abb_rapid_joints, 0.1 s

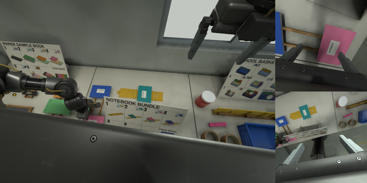R joints 133 27 -84 128 -84 45 -164, 355 -154 573, 0 0 -100, 0 -100 0, 110. L joints 56 56 -106 122 -58 -39 60, 283 338 68, 1 0 -100, -100 -6 -1, 110. Torso joints 866. Base. Head 9 62. Camera 114 10 783, 46 7 -88, 15 -99 0
T_ROB_R: MoveAbsJ [132.5,26.8,-84.4,128.1,-83.5,44.9,-163.9], vmax, fine, tool0;
T_ROB_R: g_MoveTo 110.0;
T_ROB_L: MoveAbsJ [55.7,56.3,-106.3,122.0,-57.8,-39.1,60.4], vmax, fine, tool0;
T_ROB_L: g_MoveTo 110.0;
Set_torso [866.4];
Set_base [0.0,0.0,0.0];
Set_head [8.5,62.0];

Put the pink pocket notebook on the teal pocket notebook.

T_ROB_R: MoveAbsJ [132.6,26.7,-84.5,128.0,-83.6,44.9,-164.2], vmax, fine, tool0;
T_ROB_L: MoveAbsJ [53.2,56.9,-108.2,123.3,-54.7,-42.1,58.3], vmax, fine, tool0;
Set_base [-0.1,0.0,0.0];
